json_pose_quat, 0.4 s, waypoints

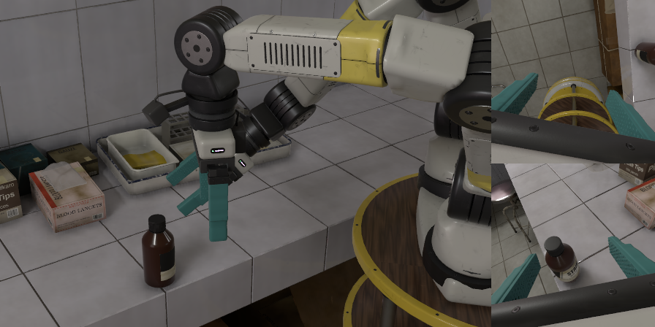R 617 105 167, 72 35 -60, 44 -90 0, 100. L 502 343 290, 0 -1 -100, 34 -94 1, 100. Camera 313 1186 841, 14 -87 -48, -98 -17 2
{"right": {"position": [0.617, 0.105, 0.167], "rotation": [0.100, -0.872, -0.202, -0.435], "gripper": 0.100}, "left": {"position": [0.502, 0.343, 0.290], "rotation": [0.003, 0.985, 0.173, -0.002], "gripper": 0.100}}

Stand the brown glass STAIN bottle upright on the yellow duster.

{"right": {"position": [0.598, 0.125, 0.167], "rotation": [0.111, -0.867, -0.221, -0.434]}}
